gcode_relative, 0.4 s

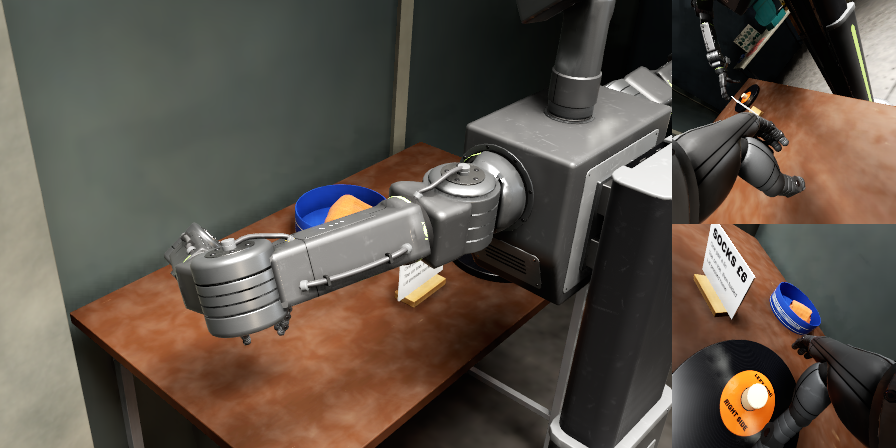R 341 -340 94, 0 0 -100, 89 45 0, 81, tips 13 -28 92, 18 107 92, 3 107 93, -10 108 91, -25 103 72. L 347 316 139, 0 0 -100, 28 96 0, 44, tips 13 -11 105, 17 -67 105, 3 -68 105, -11 -68 102, -24 -70 92. Base. Camera -434 938 952, 60 -60 -52, -70 -71 1

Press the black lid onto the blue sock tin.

T1 G91 G1 X-2.8 Y-0.3 Z-30.5
T1 M100 (thumb) -0.1 11.2 8.0
T1 M100 (index) 0.2 -11.3 8.7
T1 M100 (middle) 0.6 -11.1 8.5
T1 M100 (ring) 0.1 -12.7 8.3
T1 M100 (little) 1.4 -10.7 10.2
T2 G91 G1 X0.0 Y0.0 Z0.0 A0.0 B0.0 C0.0 S44.6
